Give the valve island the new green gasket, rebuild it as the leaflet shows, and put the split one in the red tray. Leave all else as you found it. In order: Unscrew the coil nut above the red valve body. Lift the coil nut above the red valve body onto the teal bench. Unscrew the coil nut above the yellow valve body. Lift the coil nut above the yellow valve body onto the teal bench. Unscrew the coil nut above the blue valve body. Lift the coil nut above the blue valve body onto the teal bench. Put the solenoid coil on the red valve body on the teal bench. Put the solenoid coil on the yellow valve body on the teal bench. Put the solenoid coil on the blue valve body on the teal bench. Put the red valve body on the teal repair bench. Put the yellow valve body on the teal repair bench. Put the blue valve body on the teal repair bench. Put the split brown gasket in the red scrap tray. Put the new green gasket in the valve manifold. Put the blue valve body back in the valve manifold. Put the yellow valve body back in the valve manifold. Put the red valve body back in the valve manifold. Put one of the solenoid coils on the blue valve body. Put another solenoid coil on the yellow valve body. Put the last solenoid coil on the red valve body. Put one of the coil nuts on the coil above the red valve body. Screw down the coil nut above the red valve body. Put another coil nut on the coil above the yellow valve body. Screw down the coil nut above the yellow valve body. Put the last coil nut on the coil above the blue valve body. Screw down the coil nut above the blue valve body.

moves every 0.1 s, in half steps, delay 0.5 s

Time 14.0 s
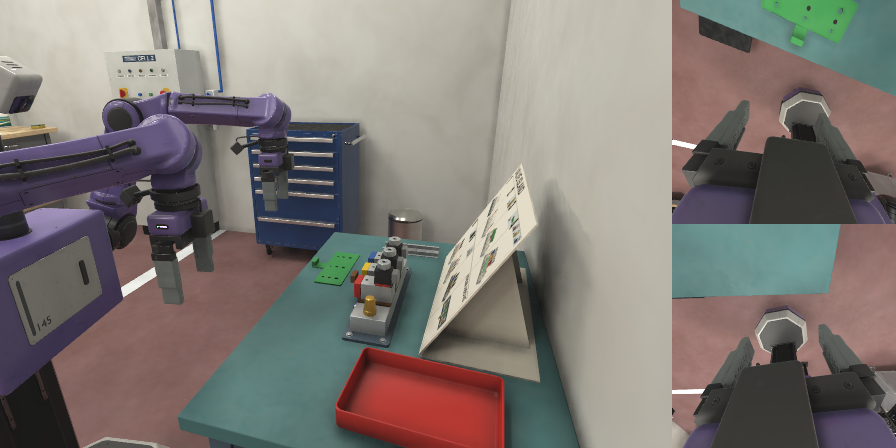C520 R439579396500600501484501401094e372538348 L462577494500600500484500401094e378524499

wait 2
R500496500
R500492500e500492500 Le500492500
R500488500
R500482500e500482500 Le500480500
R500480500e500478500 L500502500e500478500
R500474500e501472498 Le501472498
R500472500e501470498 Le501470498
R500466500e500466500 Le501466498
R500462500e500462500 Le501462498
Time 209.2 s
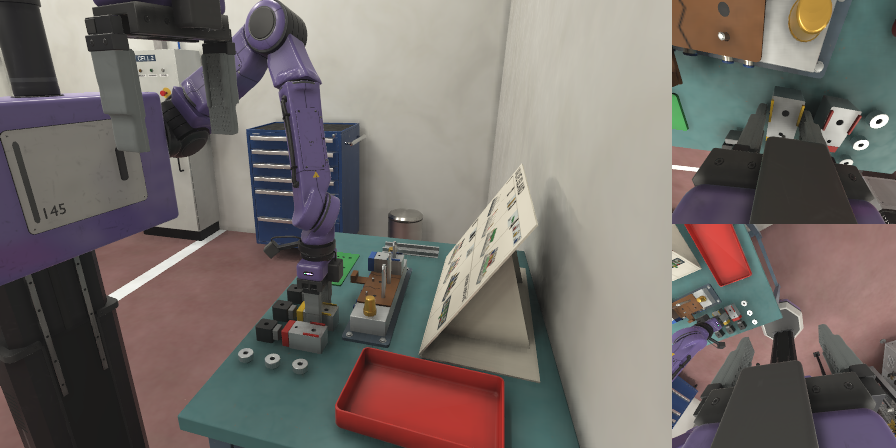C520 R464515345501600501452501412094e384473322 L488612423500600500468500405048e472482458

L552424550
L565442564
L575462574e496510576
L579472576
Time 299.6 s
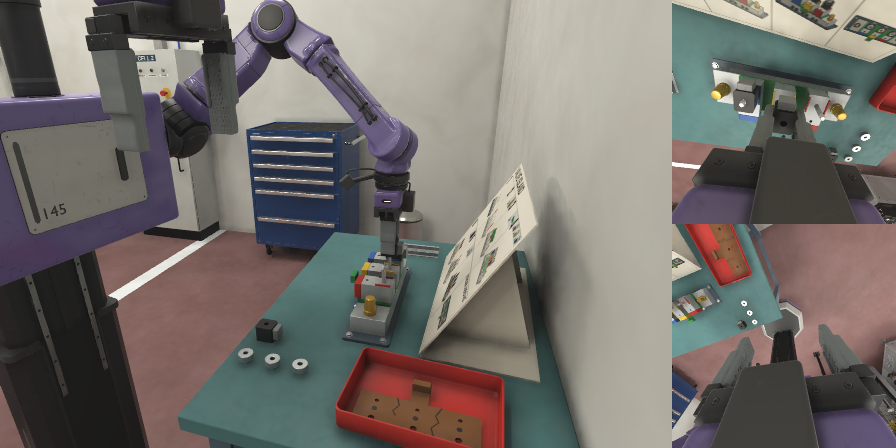C520 R464515345501600501452501412094e384473322 L525587443500600500468500405029e471480479

L500504500
L500510500
L500516500
L500520500
L500524500
L500524500
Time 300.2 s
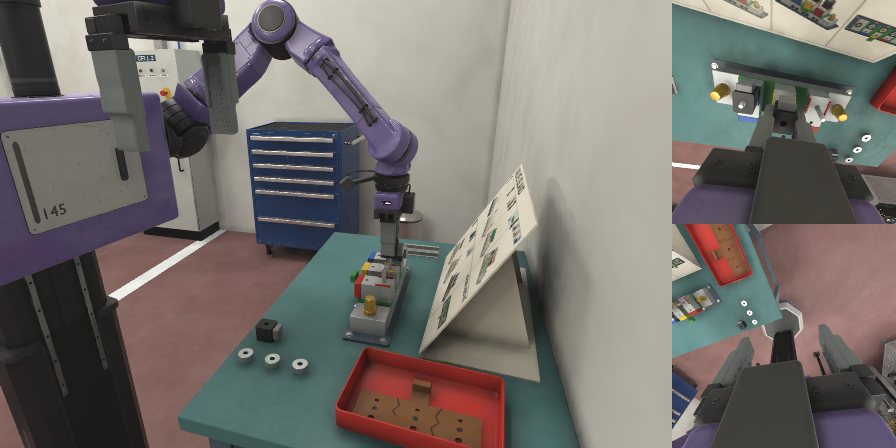C520 R464515345501600501452501412094e384473322 L525588443500600500468500405029e471480479

L500522500
L500518500
L500514500
L500512500
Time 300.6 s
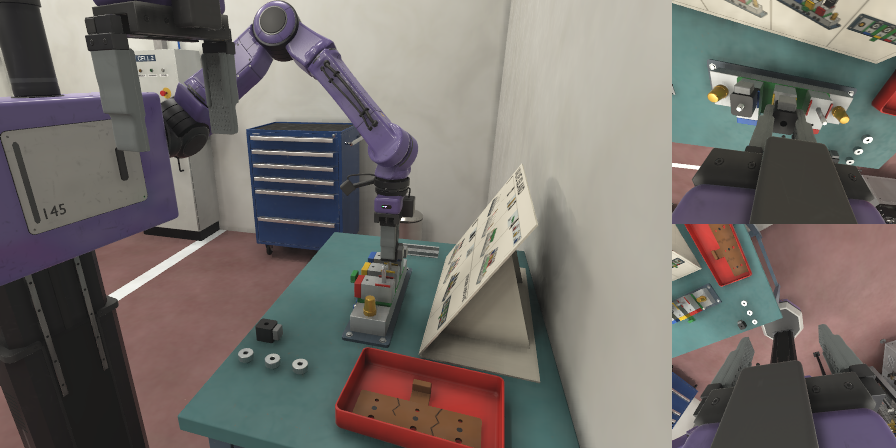C520 R464515345501600501452501412094e384473322 L525590443500600500468500405029e472481479

L498512499
L498510499
hold
hold
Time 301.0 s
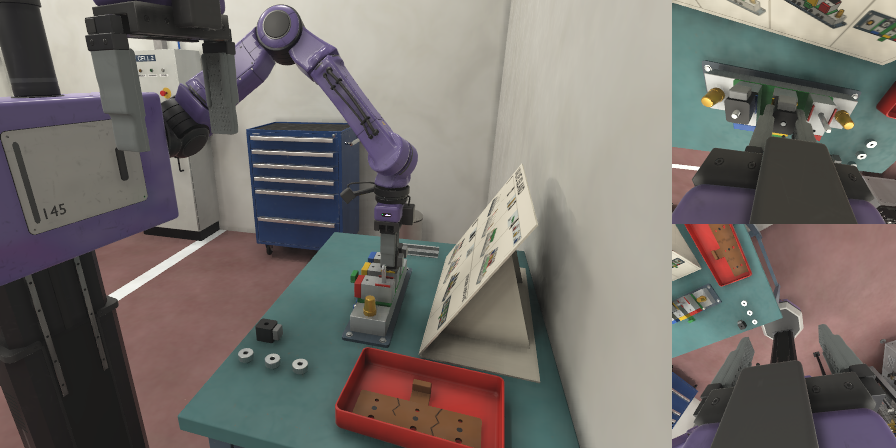C520 R464515345501600501452501412094e384473322 L525594443500600500468500405029e474483478

hold
L499504502
L499504502500500500515
hold
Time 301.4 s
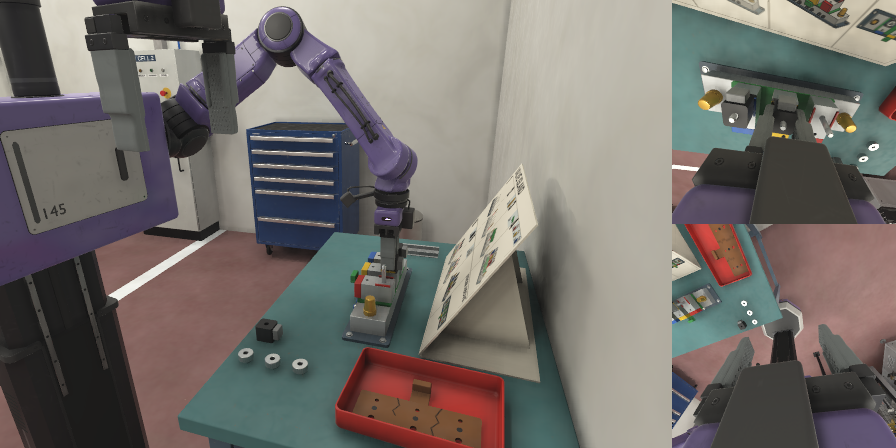C520 R464514345501600501452501412094e384473322 L525596443500600500468500405029e475484477

hold
L500498500
hold
hold
hold
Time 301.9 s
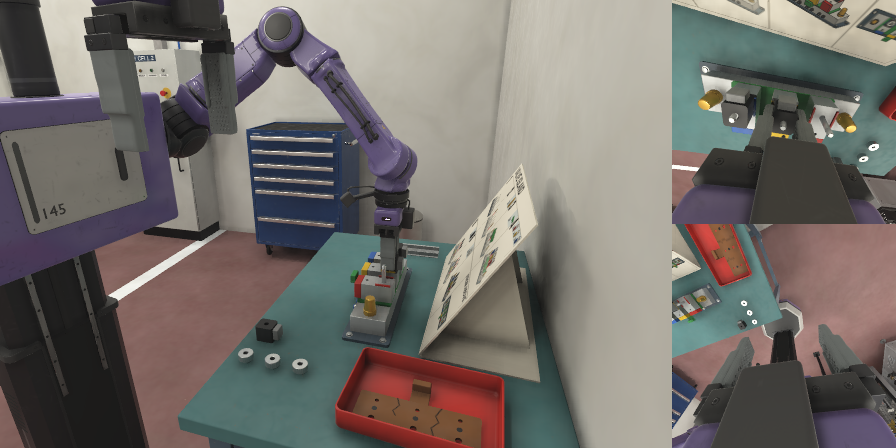C520 R464515345501600501452501412094e384473322 L525596443500600500468500405043e475484477

hold
L500490500500500500506
L500478500
L497466501
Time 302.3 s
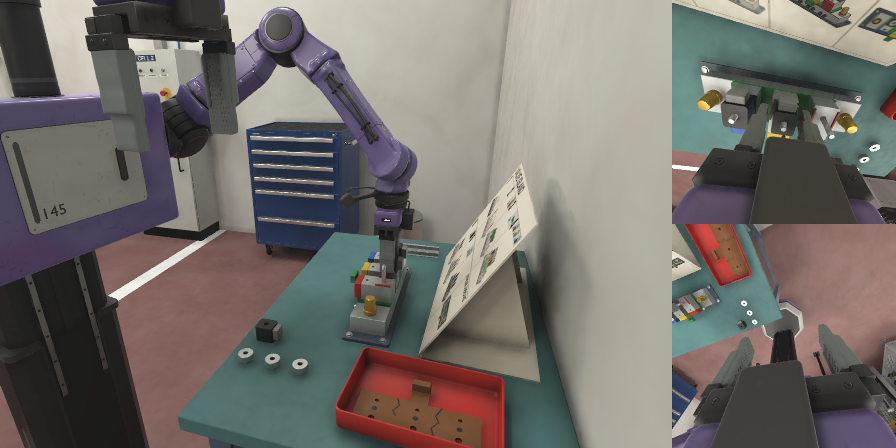C520 R464514345501600501452501412094e384473322 L525596443500600500468500405044e475484477

L496458500500500500497
L495446497e479478518
L488440493
L467442481
L441454469
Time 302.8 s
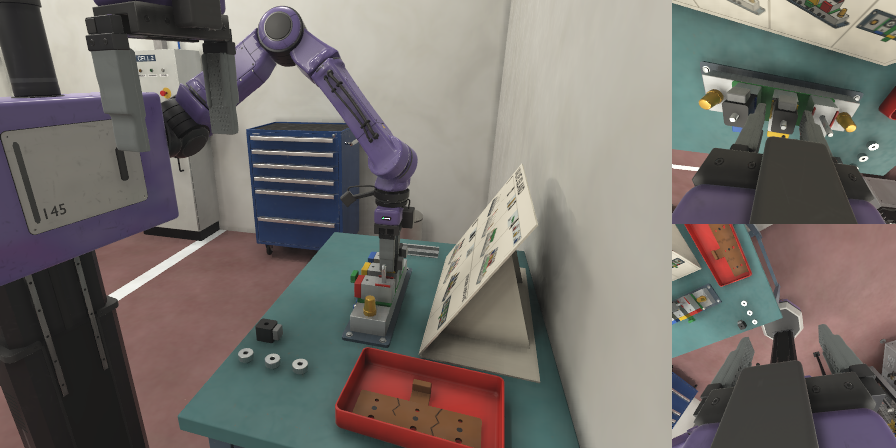C520 R464515345501600501452501412094e384473322 L525594443500600500468500405050e473482477

L418476458
L401498451
L395514450
L393520449
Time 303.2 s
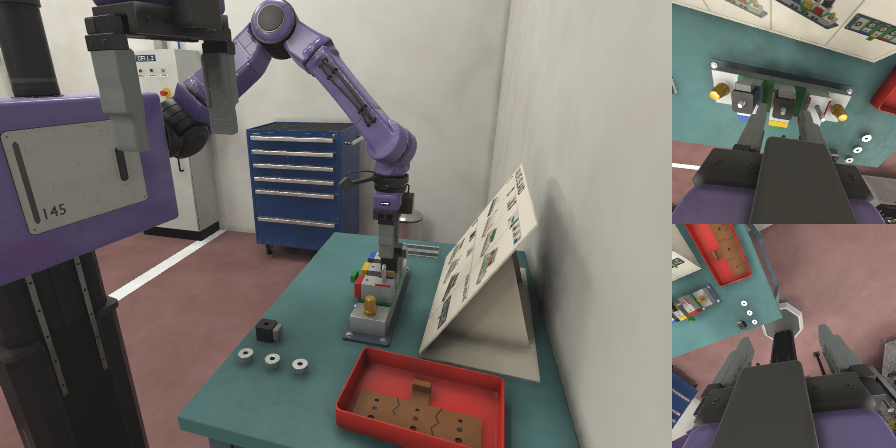C520 R464515345501600501452501412094e384473322 L524586442501600500468500405047e469478480

L395522450
L394520447e473478458
L393520449
L393520449
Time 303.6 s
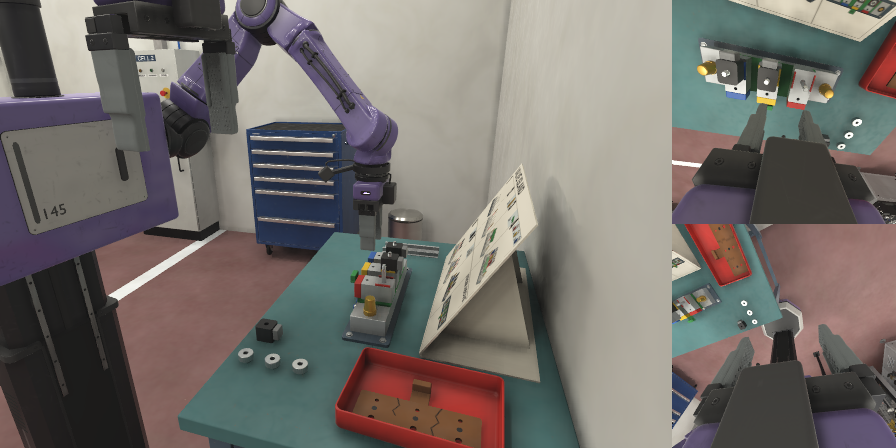C520 R464514345501600501452501412094e384473322 L511582436501600500468500405047e462471476

L393522449
L398524449
L404532451
L414542457
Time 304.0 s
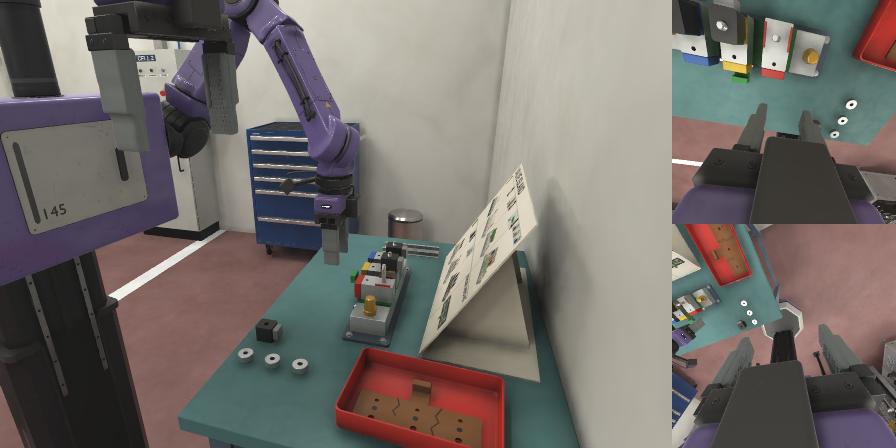C520 R464514345501600501452501412094e384473322 L495585428501600500468500405047e458468470

L434558467
L453568478
L475572488
L488570493
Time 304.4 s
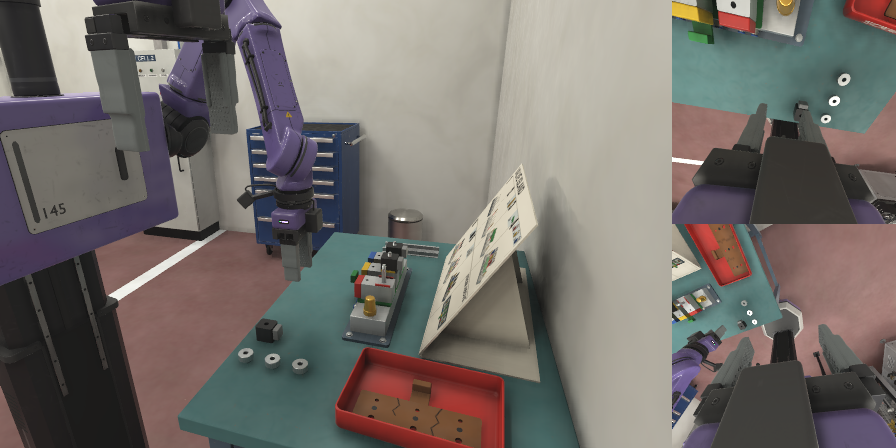C520 R464514345501600501452501412094e384473322 L478589420501600500468500405047e452465460

L497564498
L499556502
L501548503
L499540502
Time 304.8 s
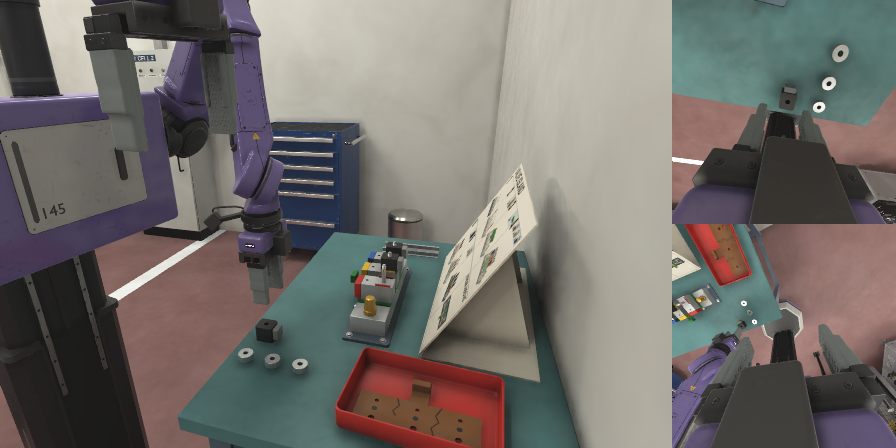C520 R464514345501600501452501412094e384473322 L465597414501600500468501405047e450467447

L499532502
L499524502
L500514500
hold
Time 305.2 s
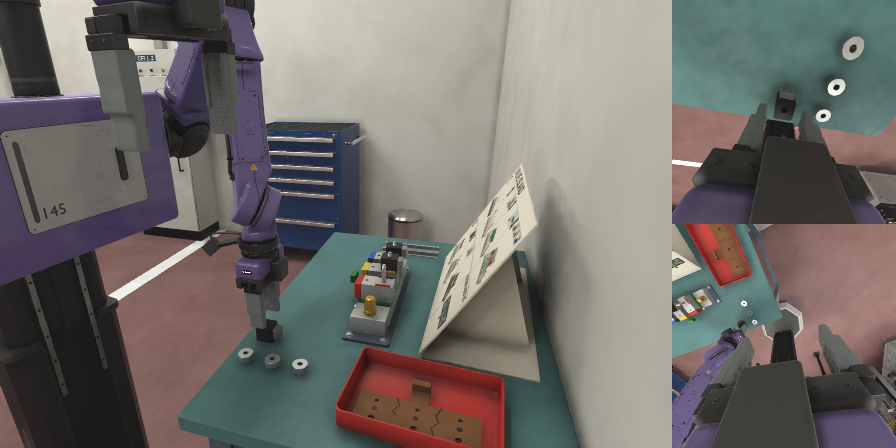C520 R464515345501600501452501412094e384473322 L464608413500600500468500405047e453474437

L500502500
hold
hold
L500500500500500500493
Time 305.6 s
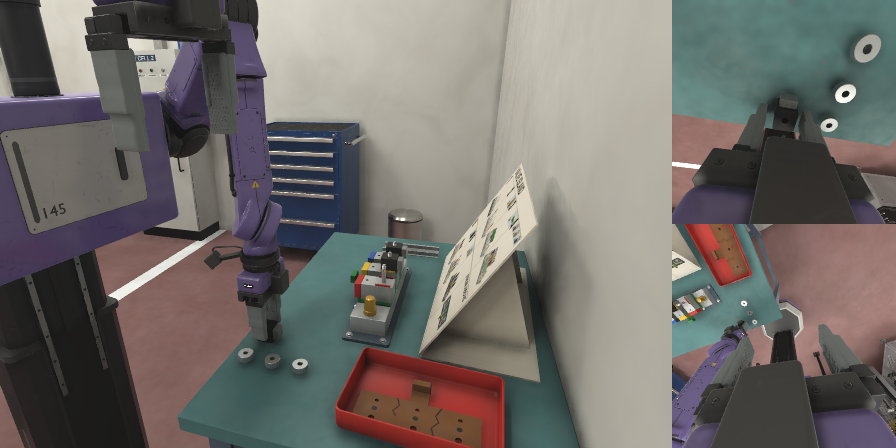C520 R464515345501600501452501412094e384473322 L464614414500600500468500405047e455478433

hold
L500500500500500500493
hold
L500500500500500500493
hold
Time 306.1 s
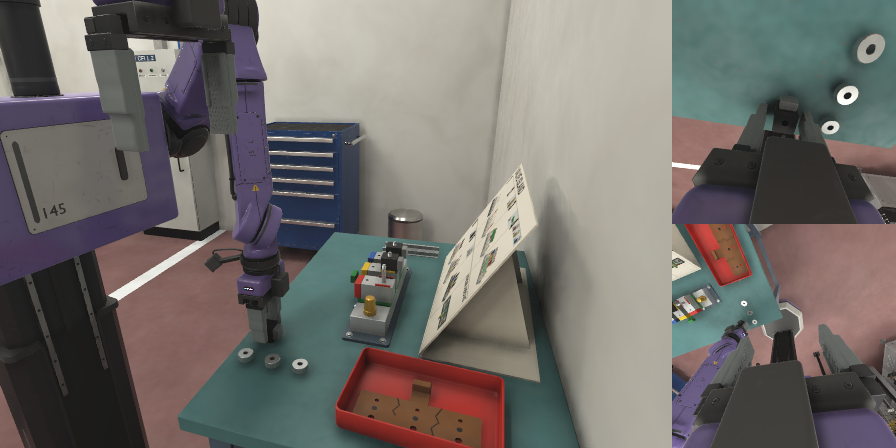C520 R464514345501600501452501412094e384473322 L464615414500600500468500405047e455479432

L500498500500500500493
hold
hold
L500500500500500500504
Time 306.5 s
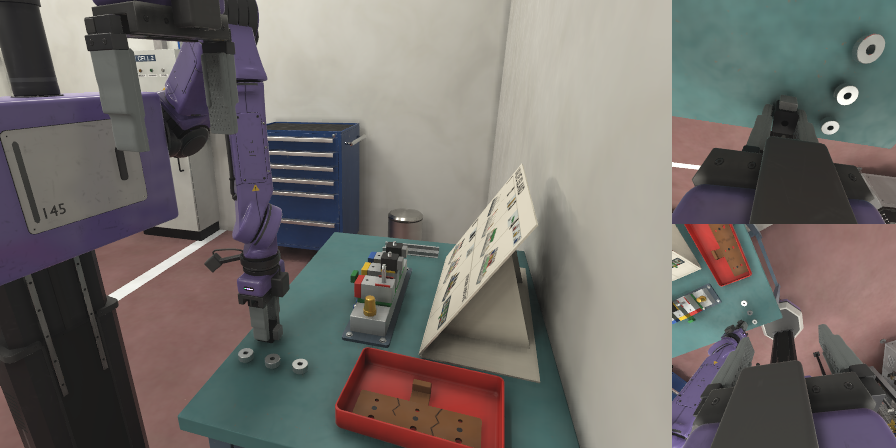C520 R464515345501600501452501412094e384473322 L464615414500600500468500405033e455479432

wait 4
L497488501
L497476501
L500460500
L502446501
L504428500
L503414502e481446579
